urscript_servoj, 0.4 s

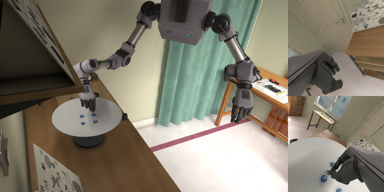R joints 30 13 72 48 -80 -55, 603 -272 180, 3 9 -100, 61 79 9, 0, tips 14 39 124, 21 51 126, 5 45 63, -12 43 56, -28 40 51. L joints -1 43 124 27 -82 33, 461 419 307, 0 0 -100, -98 -20 0, 23, tips 15 -28 124, 22 -66 125, 5 -65 125, -11 -40 66, -27 -38 60. Torso joints 630. Base. Camera 1393 340 857, -80 -32 -50, -42 90 9
servoj([0.5289, 0.2326, 1.2623, 0.8309, -1.4000, -0.9603]) # right
rq_move(255) # right
set_thumb([0.014, 0.039, 0.124]) # right
set_index([0.021, 0.051, 0.126]) # right
set_middle([0.005, 0.045, 0.063]) # right
set_ring([-0.012, 0.043, 0.056]) # right
set_little([-0.028, 0.040, 0.051]) # right
servoj([-0.0238, 0.7479, 2.1659, 0.4658, -1.4330, 0.5735]) # left
rq_move(194) # left
set_thumb([0.015, -0.028, 0.124]) # left
set_index([0.022, -0.066, 0.125]) # left
set_middle([0.005, -0.065, 0.125]) # left
set_ring([-0.011, -0.040, 0.066]) # left
set_little([-0.027, -0.038, 0.060]) # left
set_torso([0.630])
set_base([0.000, 0.000, 0.0000])

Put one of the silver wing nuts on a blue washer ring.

servoj([0.5183, 0.2447, 1.2582, 0.8449, -1.3911, -0.9718]) # right
set_thumb([0.017, 0.048, 0.121]) # right
set_index([0.020, 0.042, 0.122]) # right
set_ring([-0.012, 0.042, 0.056]) # right
set_little([-0.027, 0.040, 0.051]) # right
set_ring([-0.012, -0.040, 0.066]) # left
set_base([0.000, 0.000, -0.0001])
